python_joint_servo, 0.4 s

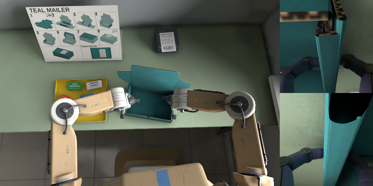R joints 96 6 -116 90 -65 -15 95, 462 -125 830, 34 -5 -94, 20 98 2, 4, tips 0 -10 130, 0 11 129. L joints 95 11 -115 90 -57 -14 67, 472 103 831, 33 -10 -94, 20 98 -4, 5, tips 0 15 133, 0 -6 125. Torso joints 480. Base. Camera 158 55 1930, 30 -1 -96, -4 -100 0
right.servo_j([1.683, 0.108, -2.027, 1.570, -1.132, -0.267, 1.666])
right.gripper.move(0.004)
right.move_thumb(0.000, -0.010, 0.130)
right.move_index(0.000, 0.011, 0.129)
left.servo_j([1.664, 0.187, -1.999, 1.566, -0.987, -0.245, 1.169])
left.gripper.move(0.005)
left.move_thumb(0.000, 0.015, 0.133)
left.move_index(0.000, -0.006, 0.125)
torso.move(0.480)
base.move(0.000, 0.000, 0.000)

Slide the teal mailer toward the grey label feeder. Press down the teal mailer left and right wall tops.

right.servo_j([1.665, 0.035, -2.060, 1.266, -1.014, -0.135, 1.327])
right.gripper.move(0.000)
right.move_thumb(0.000, -0.002, 0.122)
right.move_index(0.000, 0.007, 0.129)
left.servo_j([1.650, 0.177, -1.988, 1.477, -1.021, -0.242, 1.246])
left.gripper.move(0.000)
left.move_thumb(0.000, 0.007, 0.129)
left.move_index(0.000, -0.001, 0.122)
